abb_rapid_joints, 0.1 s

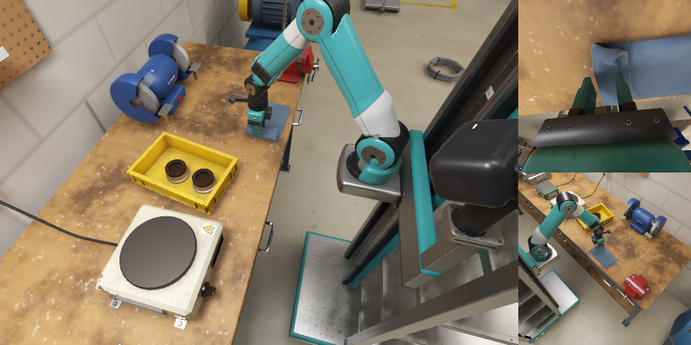R joints 22 35 116 0 29 -22, 612 -256 928, 0 -1 -100, 0 -100 1, 33. Torso joints 704. Camera 416 463 1644, 16 -58 -80, -97 -25 -1
MoveAbsJ [22.0,35.0,116.1,0.5,28.8,-22.2], vmax, fine, tool0;
g_MoveTo 32.5;
Set_torso [704.4];

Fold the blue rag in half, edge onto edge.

MoveAbsJ [26.3,34.5,113.7,0.5,31.8,-26.5], vmax, fine, tool0;
g_MoveTo 20.5;
